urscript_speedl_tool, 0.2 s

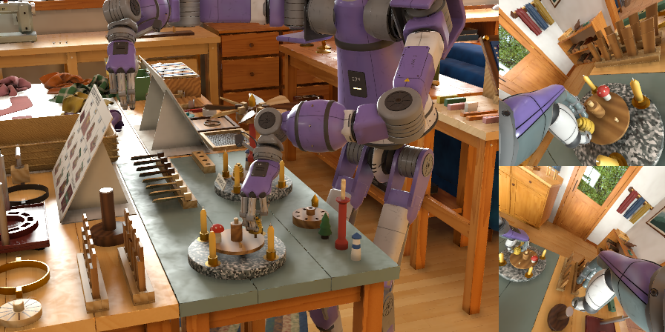R -281 373 1570, 0 100 0, 5 0 -100, 27, tips 15 26 125, 23 68 125, 6 68 125, -10 40 66. L 3 620 1433, 3 100 -2, 33 1 94, 23, tips 15 -27 124, 24 -64 125, 7 -65 126, -11 -43 56. Base. Camera 701, -1 32 95, 100 2 0

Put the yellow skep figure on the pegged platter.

speedl(in_tool([0.000, 0.000, 0.000, 0.00, 0.00, 0.00]), a=5) # right
rq_move(183) # right
set_thumb([0.000, 0.000, 0.000]) # right
set_index([0.000, 0.000, 0.000]) # right
set_middle([0.000, 0.000, 0.000]) # right
set_ring([0.000, 0.000, 0.000]) # right
speedl(in_tool([0.001, 0.002, 0.011, 0.01, 0.00, 0.00]), a=5) # left
rq_move(235) # left
set_thumb([0.000, 0.000, 0.000]) # left
set_index([0.000, 0.000, 0.000]) # left
set_middle([0.000, 0.000, 0.000]) # left
set_ring([0.000, 0.000, 0.000]) # left
set_base([0.000, 0.000, 0.00])
